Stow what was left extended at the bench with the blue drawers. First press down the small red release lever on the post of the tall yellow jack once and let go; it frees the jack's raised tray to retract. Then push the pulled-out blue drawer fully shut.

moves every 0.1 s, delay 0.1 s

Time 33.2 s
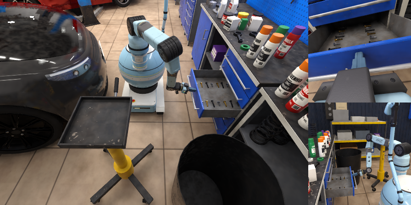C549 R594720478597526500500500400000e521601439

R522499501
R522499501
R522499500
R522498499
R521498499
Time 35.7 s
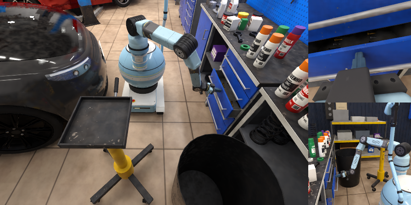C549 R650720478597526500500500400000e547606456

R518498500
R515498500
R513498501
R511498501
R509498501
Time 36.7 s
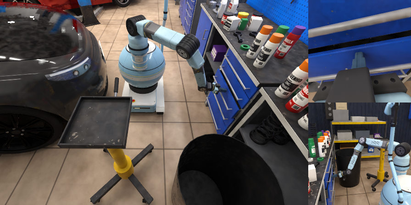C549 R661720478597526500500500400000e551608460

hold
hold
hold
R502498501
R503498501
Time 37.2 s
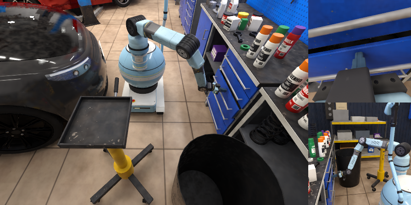C549 R661720478597526500500500400000e551608460

R504498501
R504498501
R504499501
R504499500
R504499500
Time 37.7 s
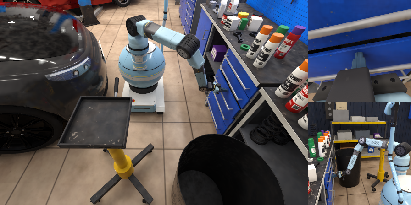C549 R663720478597526500500500400000e552608461

R504499501
R505499501
R505499501
R504499501
R503499500
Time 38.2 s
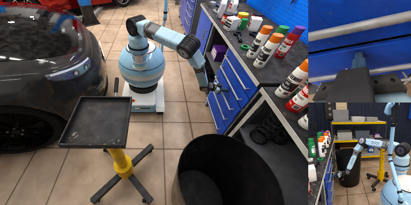C549 R665720478597526500500500400000e553609462

R503499500
R503499500
R503499501
R503499501
R502499501
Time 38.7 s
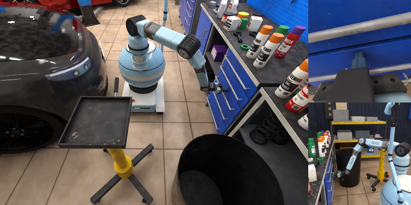C549 R666720478597526500500500400000e553609462

R502499500
R502499500
hold
R502499500
R502498500
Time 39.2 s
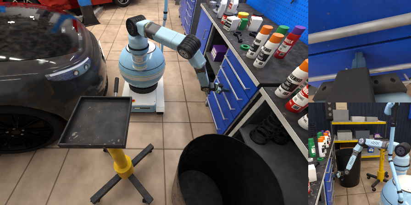C549 R667720478597526500500500400000e554610463

R502498500
R503498500
R504498500
R505498500
R506498500
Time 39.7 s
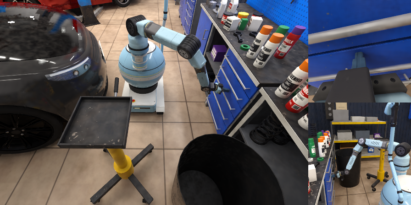C549 R667720478597526500500500400000e554610463

R507498500
R500499500
hold
hold
hold
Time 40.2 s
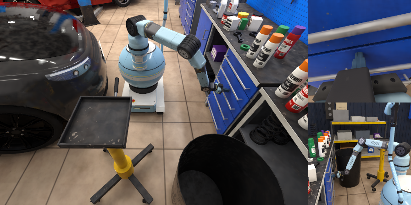C549 R667720478597526500500500400000e554610463

hold
hold
hold
R499498501
R494497501
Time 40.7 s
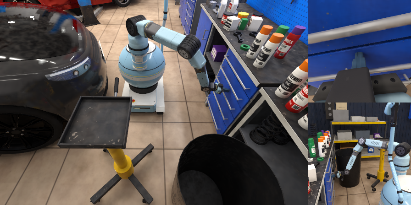C549 R667720478597526500500500400000e554610463

R488496500
R481494500
R476493501499500500514
R472492501
R470491502500500500533
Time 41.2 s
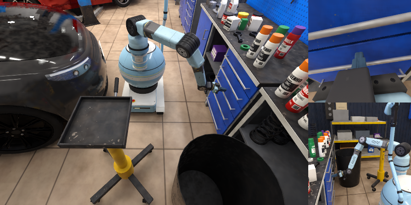C549 R658718478596526499500499400004e551606460

R468488502
R468487501500500500534
R469486500
R469487500500500500535
R469486500
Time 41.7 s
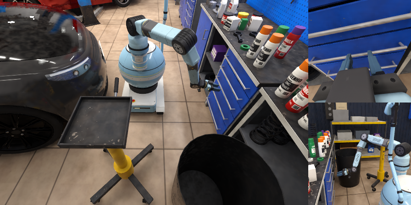C549 R641712478596526499499500400049e543597454

R469486501500500499531
R472485501
R476487501500500500523
R482489501
R487492500
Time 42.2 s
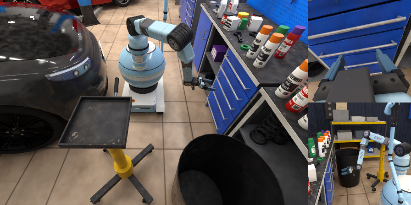C549 R626705478597526499499500400093e535589450

R493496500
hold
hold
hold
hold
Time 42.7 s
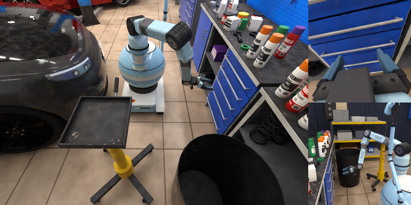C549 R624704478597526499499500400094e533587449

hold
hold
hold
hold
hold
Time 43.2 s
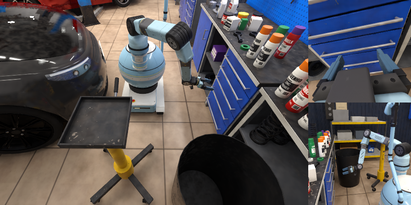C549 R624704478597526499499500400094e533587449

hold
hold
hold
hold
hold
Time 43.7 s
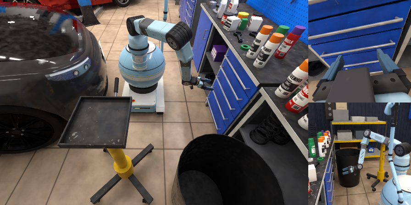C549 R624704478597526499499500400094e533587449

hold
hold
hold
hold
hold
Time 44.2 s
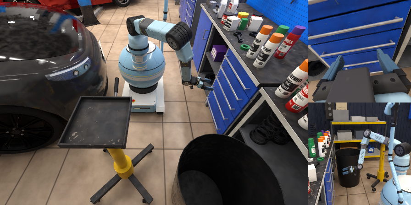C549 R624704478597526499499500400094e533587449

hold
hold
hold
hold
hold
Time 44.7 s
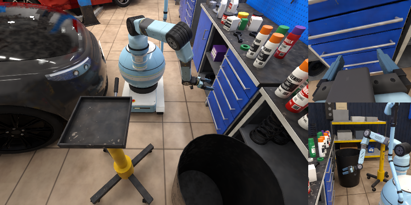C549 R624704478597526499499500400094e533587449

hold
hold
hold
hold
hold
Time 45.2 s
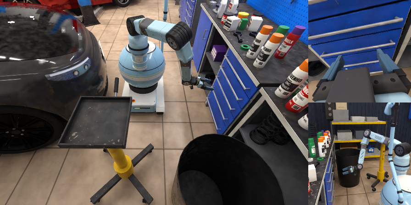C549 R624704478597526499499500400094e533587449

hold
hold
hold
hold
hold
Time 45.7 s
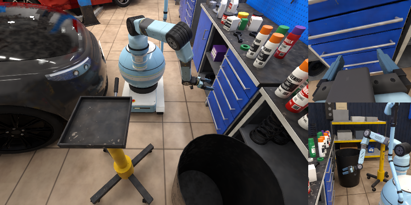C549 R624704478597526499499500400094e533587449

hold
hold
hold
hold
hold
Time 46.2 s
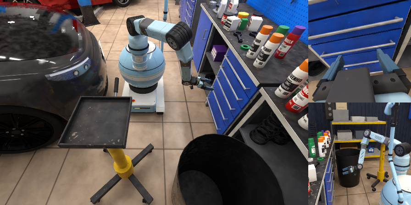C549 R624704478597526499499500400094e533587449

hold
hold
hold
hold
hold
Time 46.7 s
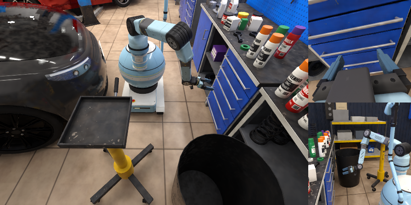C549 R624704478597526499499500400094e533587449

hold
hold
hold
hold
hold
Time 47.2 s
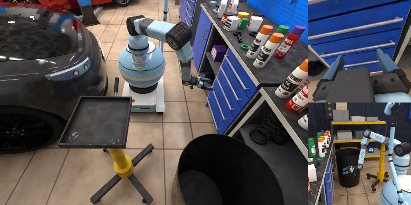C549 R624704478597526499499500400094e533587449

hold
hold
hold
hold
hold
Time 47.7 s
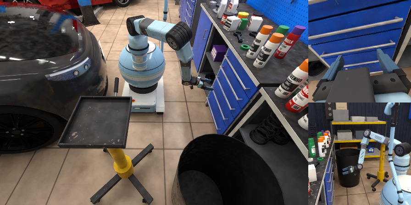C549 R624704478597526499499500400094e533587449

hold
hold
hold
hold
hold
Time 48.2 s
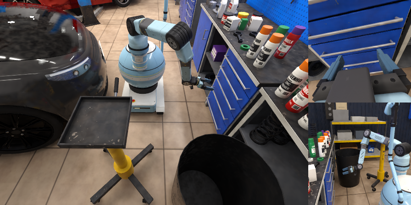C549 R624704478597526499499500400094e533587449

hold
hold
hold
hold
hold
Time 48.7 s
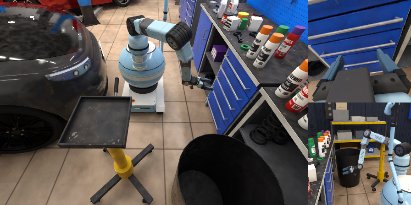C549 R624704478597526499499500400094e533587449

hold
hold
hold
hold
hold
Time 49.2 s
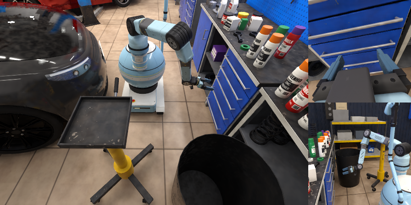C549 R624704478597526499499500400094e533587449

done
